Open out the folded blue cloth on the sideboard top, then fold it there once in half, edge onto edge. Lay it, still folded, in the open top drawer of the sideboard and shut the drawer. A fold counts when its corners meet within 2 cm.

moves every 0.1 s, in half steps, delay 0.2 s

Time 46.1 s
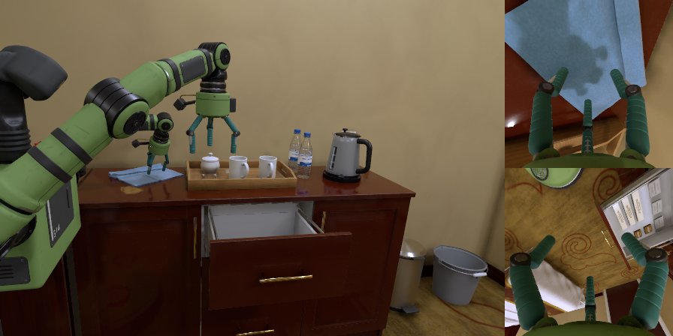C515 R478545451500600500478500598102e441516399 L399599586471592525429462559072e355549538

L499520493498504499500
L495510481498512499500
L489502463500524500500
L482502443500534500500
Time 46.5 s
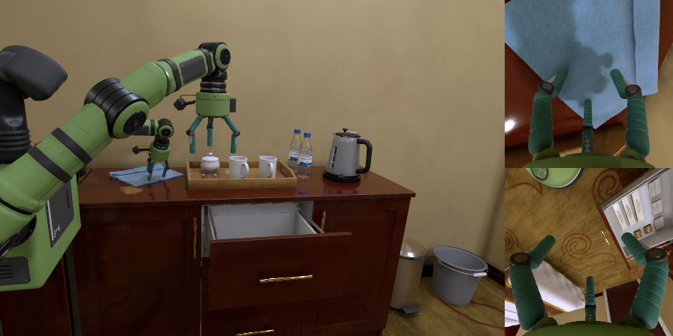C515 R478545451500600500478500598102e441516399 L399604585471593524428462558072e355550538

L478502428500542500500
L475502418498546499500
L474504416498548499500
L476504417497548501500
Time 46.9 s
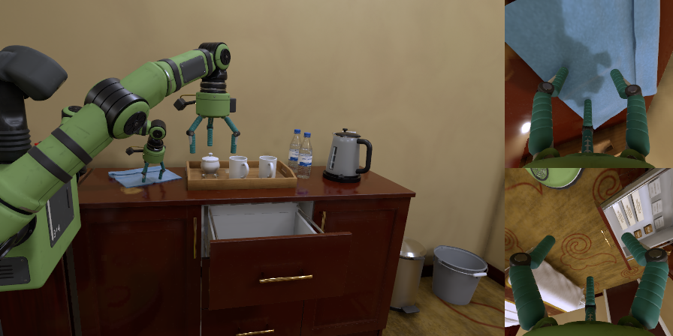C515 R478545451500600500478500598102e441516399 L397604576476592529440462570072e348542534

L476504417499548502500
L479502415499548502500
L480502423500544500500
L484502435498536499500
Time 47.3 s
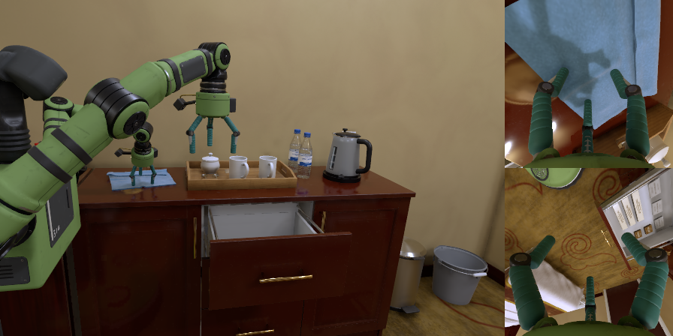C515 R478545451500600500478500598102e441516399 L393604563484592535461462584072e338535526

L488496456498526499500
L493482475
L498466495497506501500
L502448505496504505500
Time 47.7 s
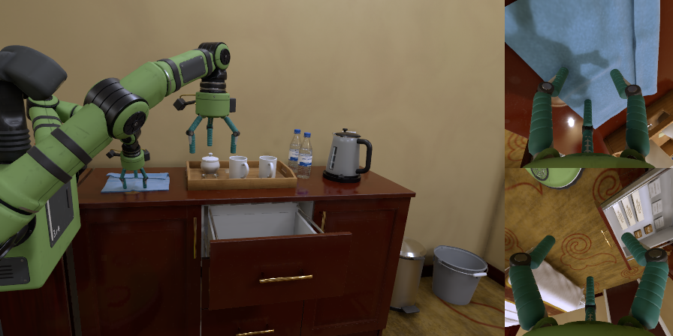C515 R478545451500600500478500598102e441516399 L390604552492593537478462590072e330531519

L506444522486510512483
L510450543472520525500
L519466564459532537472
L525480582449540546500
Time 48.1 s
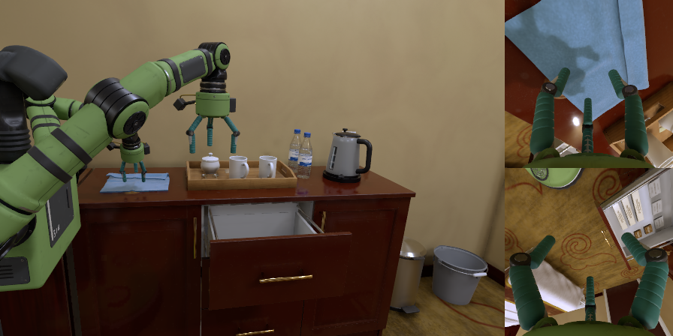C515 R478545451500600500478500598102e441516399 L391596553490594534484465592058e329530517

L525492582446542547482
L521496576449540544500e625544574
L515500563456534538492e617534553
L512500550465526531500e602514531
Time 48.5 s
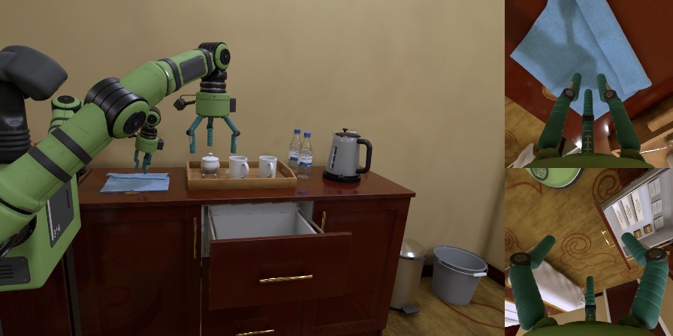C515 R478545451500600500478500598102e441516398 L394592566472595511509491599026e344534529

L509500536477520523500e580502516
L506500522488512512500e547496506
L502500510e522494500
Le506498500
